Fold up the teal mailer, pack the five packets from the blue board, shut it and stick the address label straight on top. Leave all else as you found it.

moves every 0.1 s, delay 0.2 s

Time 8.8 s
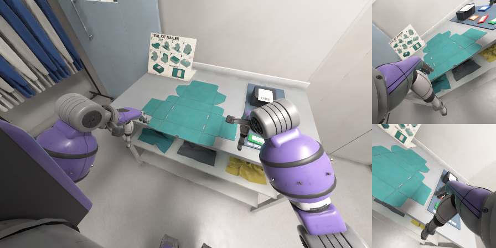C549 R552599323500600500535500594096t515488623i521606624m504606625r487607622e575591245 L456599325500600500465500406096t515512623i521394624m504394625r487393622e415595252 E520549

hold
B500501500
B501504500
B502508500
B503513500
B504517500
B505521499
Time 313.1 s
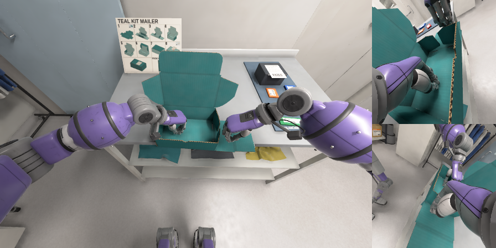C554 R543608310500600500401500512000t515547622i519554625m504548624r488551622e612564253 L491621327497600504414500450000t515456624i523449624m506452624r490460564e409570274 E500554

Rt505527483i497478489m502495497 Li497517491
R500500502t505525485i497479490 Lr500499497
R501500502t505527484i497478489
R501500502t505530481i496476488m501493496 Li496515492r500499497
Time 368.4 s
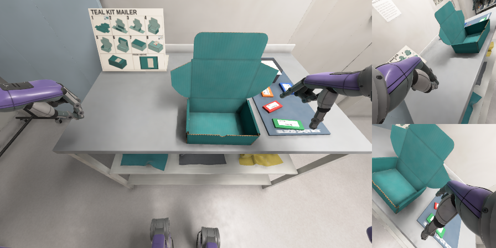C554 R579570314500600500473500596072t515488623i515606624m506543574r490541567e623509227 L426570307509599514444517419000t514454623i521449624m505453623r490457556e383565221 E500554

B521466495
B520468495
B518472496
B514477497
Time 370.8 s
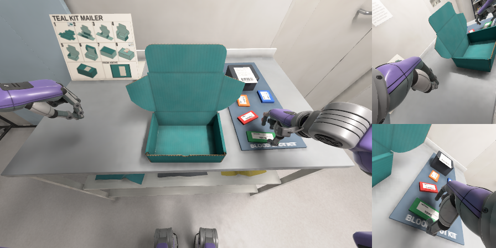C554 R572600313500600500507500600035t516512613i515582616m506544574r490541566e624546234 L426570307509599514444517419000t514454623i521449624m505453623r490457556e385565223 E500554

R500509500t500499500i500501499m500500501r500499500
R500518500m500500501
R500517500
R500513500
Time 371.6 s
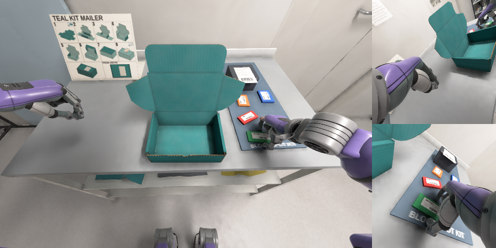C554 R571608313500600500506500600037t515511613i515582614m506544574r490540566e622551234 L426570307509599514444517419000t514454623i521449624m505453623r490457556e385565223 E500554

hold
R500505500t501505494i501496493
R501506500t500511499i501490499m500500499r500501499
R501506500t501521496i502480495m500500497r500500497
R500504500t502522494i503480493
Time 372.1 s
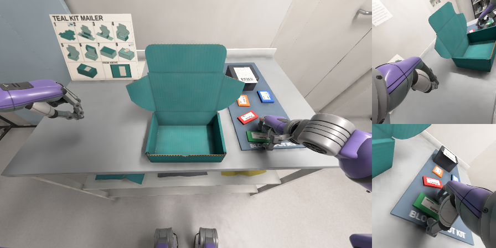C554 R572609313500600500506500600031t516515610i516578610m506544574r490540565e622552234 L426570307509599514444517419000t514454623i521449624m505453623r490457556e385565223 E500554

Rt501515495i502486494m500500497r500500497
Rt502511497i502490496m500500497r500500497
Rt501506499i501495499m500500497
Rt500503500i500498500m500500497r500501497
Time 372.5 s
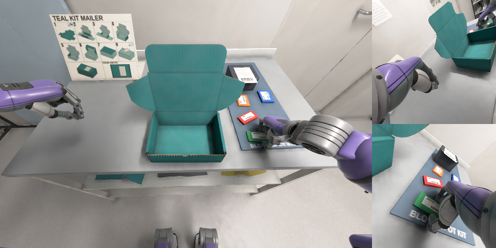C554 R572609313500600500506500600025t516519609i516574609m506544569r490540561e622552234 L426570307509599514444517419000t514454623i521449624m505453623r490457556e385565223 E500554

Rt500502500i500499500m500500497
Rt500503500i500498500m500500497r500501497
Rt501507498i502491496m500500497
Rt502511496m500500497r500501498
Rm500501498
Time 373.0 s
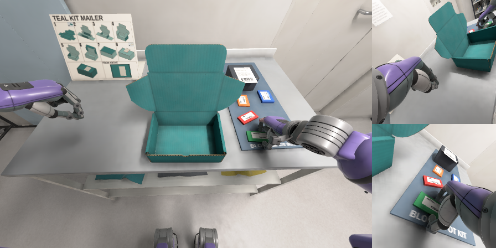C554 R572610313500600500506500600025t515519608i516574609m506544565r490541557e622552233 L426570307509599514444517419000t514454623i521449624m505453623r490457556e385565223 E500554

hold
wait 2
R500498500
R500495500
R500491500
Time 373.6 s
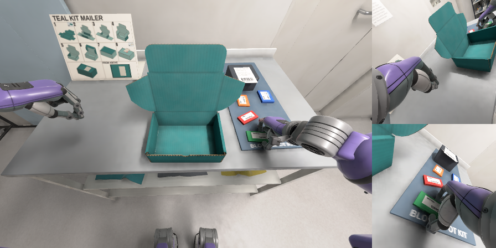C554 R572610313500600500506500600025t516519607i517574608m506545563r490542556e622552233 L426570307509599514444517419000t514454623i521449624m505453623r490457556e385565223 E500554

R500489500
R500487500
R500483500
R500476500
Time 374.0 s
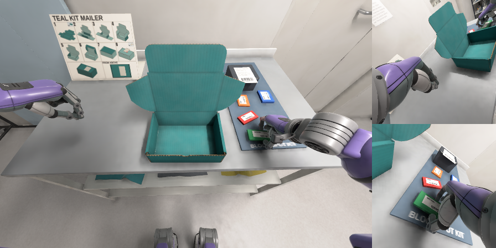C554 R572605313500600500506500600025t516519607i517574608m506545563r490542556e623549234 L426570307509599514444517419000t514454623i521449624m505453623r490457556e385565223 E500554

R500470500
R500481500
R500492500
hold
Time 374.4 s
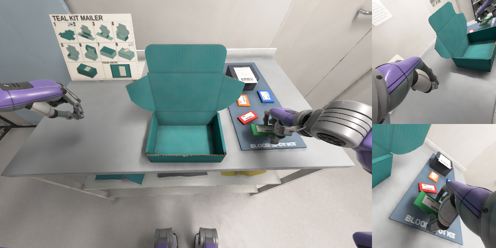C554 R572596313500600500506500600025t516519607i517574608m506545563r490542556e624544235 L426570307509599514444517419000t514454623i521449624m505453623r490457556e385565223 E500554

hold
R500500500 L500499500
R500494501e500497500 L500494500e499493499
R500485501501500500500e498493499 L500486500501500500500e497483498
R500477501e498490497 L500478500e496475498
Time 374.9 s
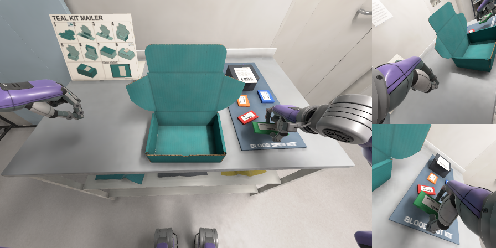C554 R572595313500600500506500600025t516519607i517574608m506545563r490542556e624544235 L426570307509599514444517419000t514454623i521449624m505453623r490457556e385564223 E500554

R500473500e497488497 L500472500e496471499
R500474501e496488497 L500474500e497471498
R500477500e496488497 L500477500500500500500e498473497
R500478500e495489496 L500478500e498473497
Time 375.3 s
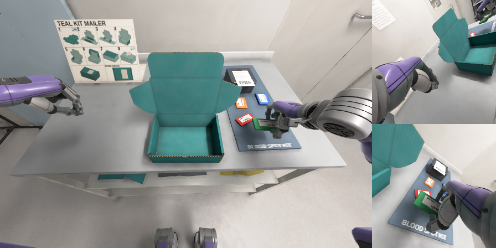C554 R572593316500600501506499600025t516519607i517574608m506545563r490542556e623547236 L426567310509598515444518419000t514454623i521449624m505453623r490457556e383560225 E500554

R500480500e494490496 L500480500e498473496
R500486499e493493495 L500486500e500475494
R500496498499500500500e493498495 L500495500499500500500e500482494
R500501499e495503497 L500501500499500500500e500491497
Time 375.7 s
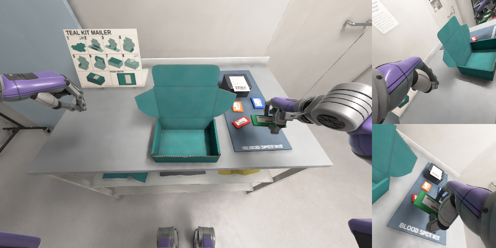C554 R572594320500600501506499600025t516519607i517574608m506545563r490542556e621553239 L426569314509598515444518419000t514454623i521449624m505453623r490457556e382560228 E500554

hold
R500499500
hold
hold
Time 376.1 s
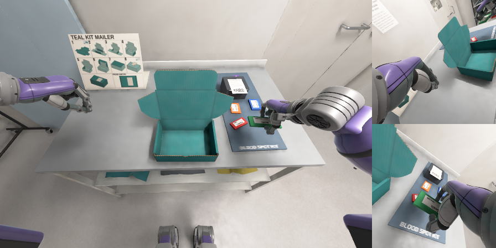C554 R571598322500600500506500600025t516519607i517574608m506545563r490542556e619558240 L426573316510599514444517419000t514454623i521449624m505453623r490457556e382561228 E500554

R486499498
R464499494500499500500
R448499492500498499500
R444498491500497499500
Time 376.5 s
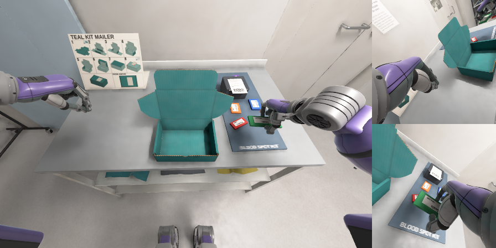C554 R565598320499600500506500600025t517519607i517574608m506545563r490542556e616563243 L426572316509599514444517419000t514454623i521449624m505453623r490457556e382561229 E500554

R444498491500497500500
R446499491500497500500
R445499493
R443499496499498500500
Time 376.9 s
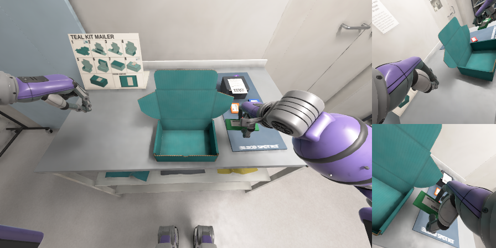C554 R544597317500600500503500600025t517519607i517574608m506545563r490542556e601577255 L426572316509599514444517419000t514454623i521449624m505453623r490457556e382561229 E500554

R445500499e451516531
R444501501e450511528
R445501502e449508524
R443501502e447506522
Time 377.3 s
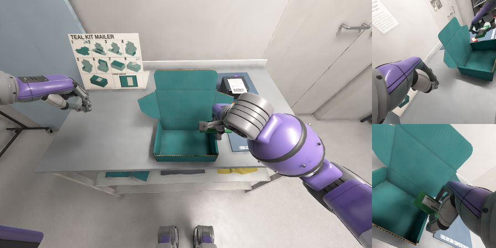C554 R520597316500600499500501600025t517519607i517574608m506545563r490542556e580585269 L426572316509599514444517419000t514454623i521449624m505453623r490457556e382561228 E500554

R447509503e453505515
R453519505e462505506
R466529505e477507497
R481535503e493508491
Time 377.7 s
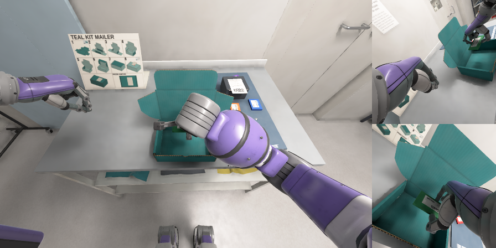C554 R495601317501600499500501600025t517519607i517574608m506545563r490542556e560587275 L426573316509599514444517419000t514454623i521449624m505453623r490457556e382561229 E500554

R494538501
R500538501501500501500
R501539501
R501537501
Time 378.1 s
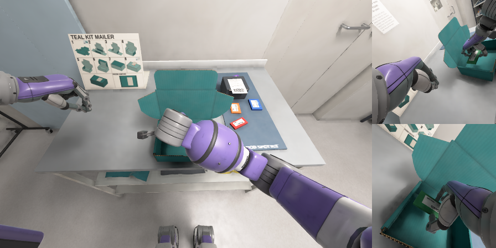C554 R490615318501600499500501600025t517519607i517574608m506545563r490542556e559591271 L426573316509599514444517419000t514454623i521449624m505453623r490457556e382561229 E500554

R501531500
R501523500e504502495
R501516500
R501512500
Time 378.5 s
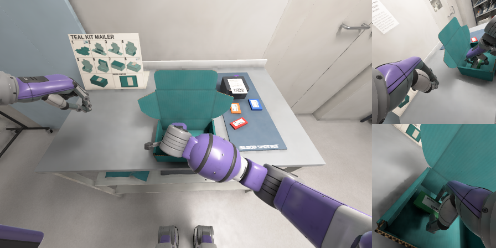C554 R490629318500600500500500600025t517519607i517574608m506545563r490542556e560593266 L426573316509599514444517419000t514454623i521449624m505453623r490457556e382561229 E500554

R500508500
R500503500
hold
hold
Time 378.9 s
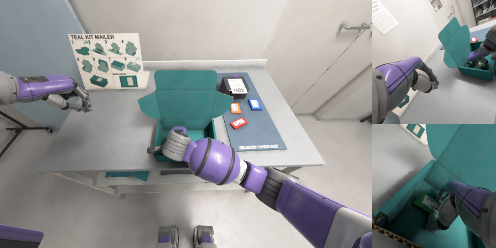C554 R490634319500600500500500600025t517519607i517574608m506545563r490542556e561594266 L426573316509599514444517419000t514454623i521449624m505453623r490457556e382561229 E500554

Rt500509497i501492498r500501499
R500498500t500504499i500496499r500501500
R500497500t500499500i500499500r500499500
R500496500i500501500r500499501
R500497500t500499501i500502500
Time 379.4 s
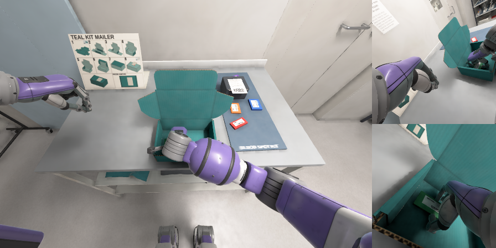C554 R490633318500600500500500600026t516519607i517574608m506545563r490543556e561594266 L426573316509599514444517419000t514454623i521449624m505453623r490457556e382561229 E500554

Rt499498501i500502500
R500499500t499496503i500503500
Rt499494505i499506505m500499504r500499504
Rt499496503m500500506r500499505
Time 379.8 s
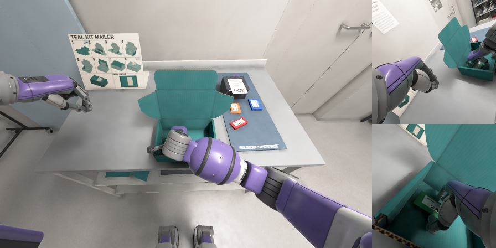C554 R490632318500600500500500600030t516516609i517577608m506545563r490542557e561593266 L426573316509599514444517419000t514454623i521449624m505453623r490457556e382561229 E500554

Ri499502503m500500506r500499506
Rm500500506r500499505
R500498500t500501499m500499506r500499504
R500489500t500504499i500497500m500499503
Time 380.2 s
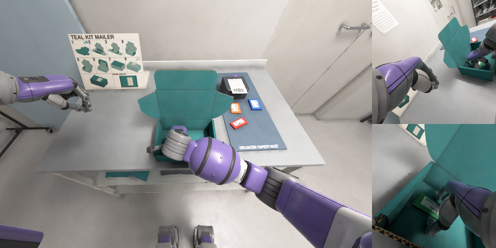C554 R490632318500600500500500600036t515512612i515582613m506544570r490540563e561593266 L426573316509599514444517419000t514454623i521449624m505453623r490457556e382561229 E500554

R500479500t500500499i500499500m500500502
R500473500t500502500i500497499m500500499
R500471501t500504500i500495499m500500497r500501498
R500467500t501505500r501500497e497492513
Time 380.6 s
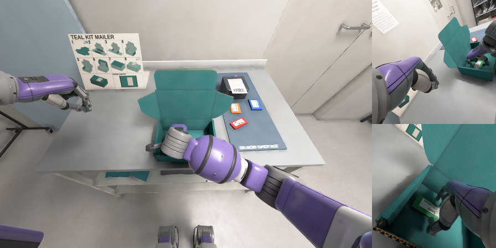C554 R490625318500600500500500600033t515514611i515580613m506544574r490540566e560593268 L426573316509599514444517419000t514454623i521449624m505453623r490457556e382561229 E500554

R502462499t501498499i500503499m500500502r500500501e497491515
R507457498t500496499r500500502e498490515
R513456496i500504499
R527465494
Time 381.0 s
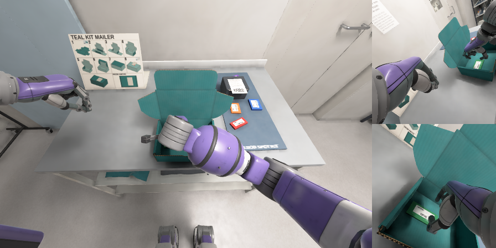C554 R491611318500600500500500600030t516516610i515578611m506543573r490540565e559589273 L426573316509599514444517419000t514454623i521449624m505453623r490457556e382561228 E500554

R540478493
R550490495
R552497498e548494484
R552500499e550490481
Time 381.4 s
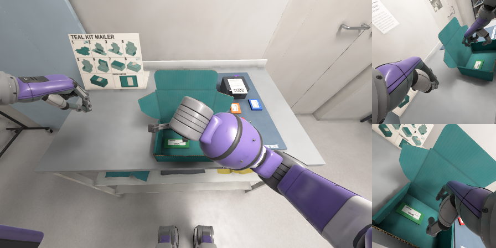C554 R507598315500600500500500600034t515513610i515580611m506543574r490540566e570587272 L426573316510598514444517419000t514454623i521449624m505453623r490457556e382561229 E500554

R551500500
R551501501500499500500
R553502502500497499500
R553504506500492499500
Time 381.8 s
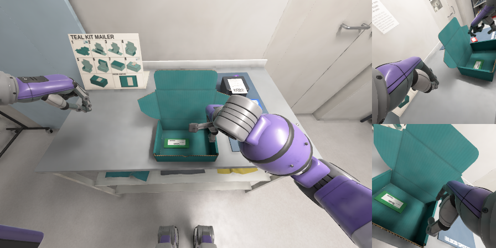C554 R526598315500600500500500600034t515513610i515580611m506543574r490540566e592582262 L426573316510598514444517419000t514454623i521449624m505453623r490457556e382561228 E500554

R550507511500487500500
R550508513500484500500
R548509514500484500500
R534517523500487501500
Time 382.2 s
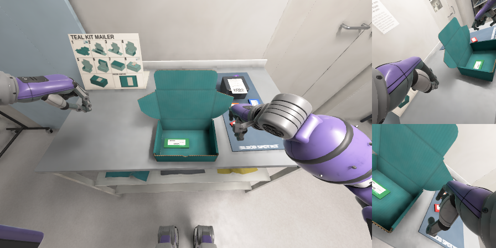C554 R551601319501600500482500598034t515513610i515580611m506543574r490540566e612568248 L426573316510598514444517419000t514454623i521449624m505453623r490457556e382561228 E500554

R519527532500489501500
R512534538500489500500
R510535539501489500500
R509535538501489500500
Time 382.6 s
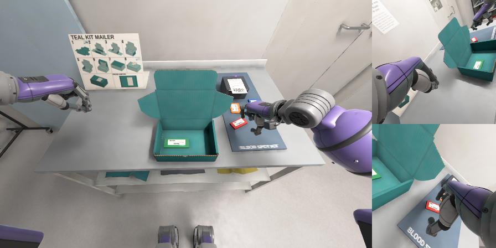C554 R561609329500600499466501594034t515513610i515580611m506543574r490540566e614565248 L426573316509598514444517419000t514454623i521449624m505453623r490457556e382561229 E500554

R508532534500490500500
R504520522500494500500
R500508509
hold
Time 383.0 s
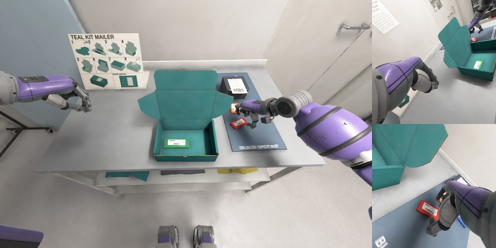C554 R565623345500600499452501588034t515513610i515580611m506543575r490540566e607570256 L426573316509599514444517419000t514454623i521449624m505453623r490457556e382561228 E500554

hold
hold
R500501500
R499506500
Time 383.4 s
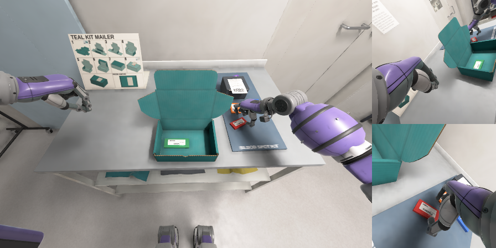C554 R565623345500600500452500588034t515513610i515580611m506543575r490540566e607570257 L426573316509599514444517419000t514454623i521449624m505453623r490457556e382561229 E500554

R498514499
R497517499
R499514500
R500511500
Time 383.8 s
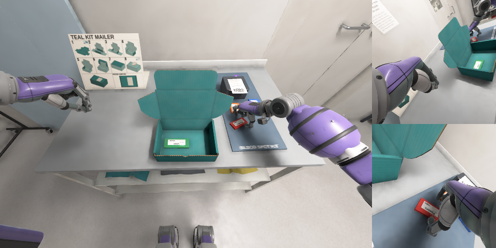C554 R564628345500600500452500588034t515513610i515580611m506543575r490540566e605572257 L426573316509599514444517419000t514454623i521449624m505453623r490457556e382561229 E500554

R500510500
R500507500
hold
hold
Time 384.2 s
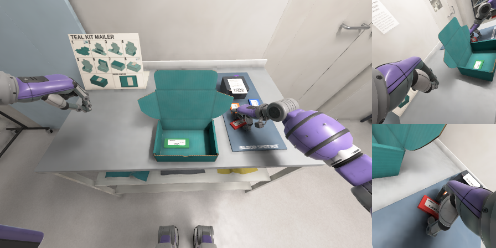C554 R564632345500600500452500588034t515513610i515580610m506543575r490540566e604574257 L426573316509598514444517419000t514454623i521449624m505453623r490457556e382561229 E500554

R500503500t501505497i501496497
Rt501509499i501491498m500500498r500500499
R500503500t501518496i502482494m500500497r500500497
Rt502522493i503480491m500500497
R500501500t502515494i503487494m500500497r500500497
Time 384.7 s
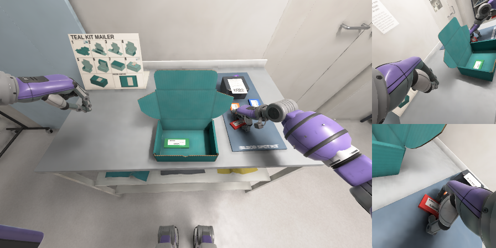C554 R564633345500600500452500588021t516521608i517571608m506544572r490540564e604574257 L426573316509599514444517419000t514454623i521449624m505453623r490457556e382561229 E500554

Rt502511496i502490496m500500497r500500497
Rt501506498i501495499m500500497
Rm500500497r500501497
Rt500507498i500494498m500500497r500501497
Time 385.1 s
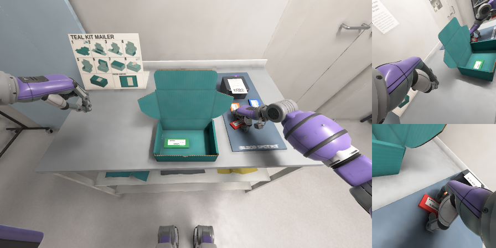C554 R564633345500600500452500588021t517521607i517571607m506544569r490540561e604574256 L426573316509599514444517419000t514454623i521449624m505453623r490457556e382561229 E500554

Rm500500497
Rm500500497r500501497
Rm500500497
Rm500501498r500501498
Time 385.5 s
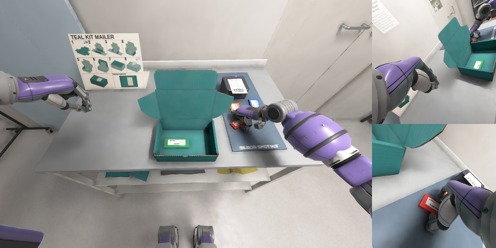C554 R564633345500600500452500588021t516521607i517572607m506544565r490542557e604574256 L426573316509599514444517419000t514454623i521449624m505453623r490457556e382561229 E500554

hold
hold
R500496500
R500493500
R500491500
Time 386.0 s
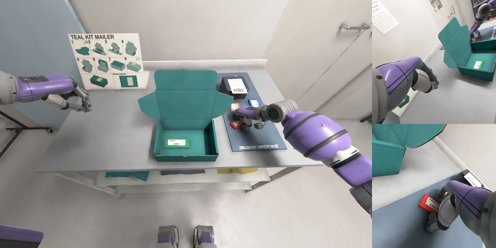C554 R564632345500600500452500588022t516521607i517572607m506545563r490543556e604574256 L426573316509599514444517419000t514454623i521449624m505453623r490457556e382561228 E500554

R500491500
R500487500
R500483500
R500475500
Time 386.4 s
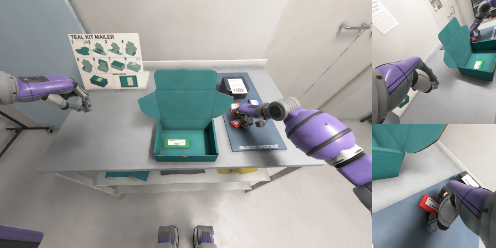C554 R564628345500600500452500588022t516521607i517572607m506545563r490543556e605572256 L426573316509599514444517419000t514454623i521449624m505453623r490457556e382561228 E500554

R500472500
R500479500
R500492500
hold
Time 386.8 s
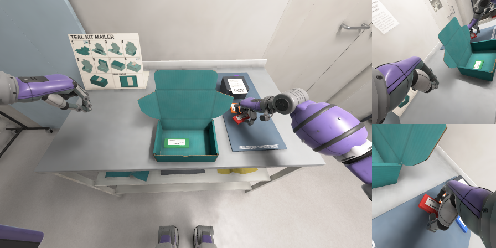C554 R565618345500600500452500588022t516521607i517572607m506545563r490543556e608569257 L426573316509598514444517419000t514454623i521449624m505453623r490457556e382561229 E500554

hold
hold
hold
R495487483500506500500
R491474466500512500500
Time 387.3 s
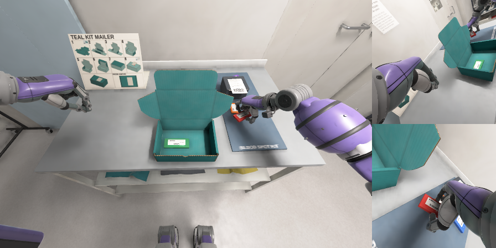C554 R564618345500600500452500588022t516521607i517572607m506545563r490543556e608569257 L426573316509599514444517419000t514454623i521449624m505453623r490457556e382561229 E500554

R490468458500514500500
R489469458500514500500e517483480
R483474463500514500500
R474480470499514500500
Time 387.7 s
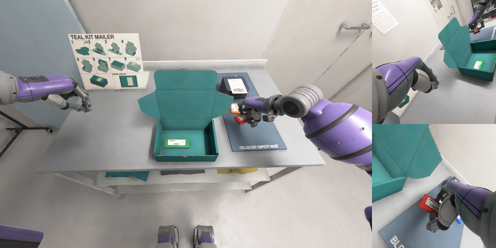C554 R561607332500600500467500594022t516521607i517572607m506545563r490543556e615563248 L426572316510598514444517419000t514454623i521449624m505453623r490457556e382561229 E500554

R463486477499513500500
R453491483499513500500
R449494486499513499500
R447494487499512499500
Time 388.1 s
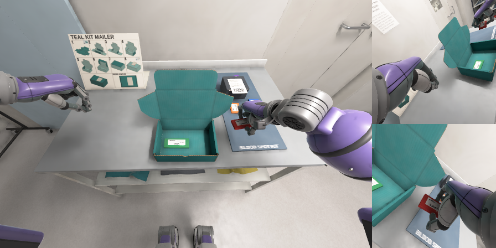C554 R546599319500600500489500599022t516521607i517572607m506545563r490543556e609571252 L426572316509599514444517419000t514454623i521449624m505453623r490457556e382561229 E500554

R448497494500507500500
R448503501500503500500
R455518506
R466530508e475511505
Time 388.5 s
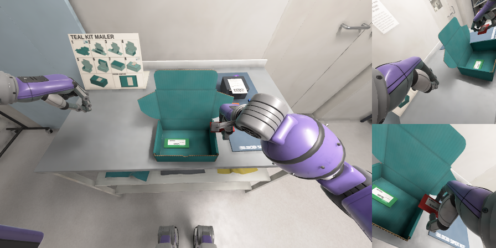C554 R526598316500600500500500600022t516521607i517572607m506545563r490543556e587583266 L426572316509599514444517419000t514454623i521449624m505453623r490457556e382561229 E500554

R481537505e491508494
R495536502
R501537500
R501536500
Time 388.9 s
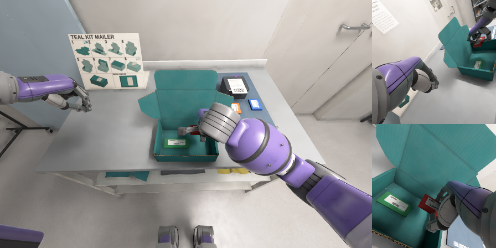C554 R514612318501600500501500600022t516521607i517572607m506545563r490543556e580588265 L426573316509599514444517419000t514454623i521449624m505453623r490457556e382561229 E500554

R501536501
R500534501
R500526500
R500517500
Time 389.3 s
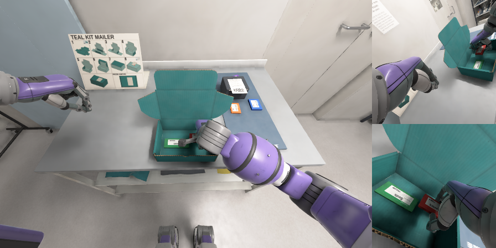C554 R515625318501600500501500600022t516521607i517572607m506545563r490543556e581590259 L426573316509599514444517419000t514454623i521449624m505453623r490457556e382561229 E500554

R500512500e502500498
R500510500
hold
hold
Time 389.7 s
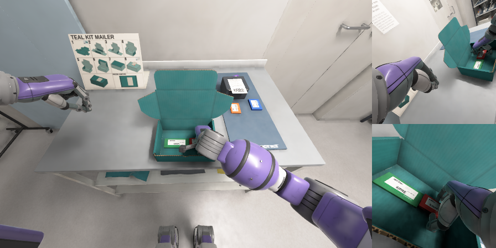C554 R514633319500600500501500600022t516521607i517572607m506545563r490543556e581591257 L426573316509599514444517419000t514454623i521449624m505453623r490457556e382561229 E500554

R500500500
hold
Rt500505499i501495498
R500498500t500502500i500498500
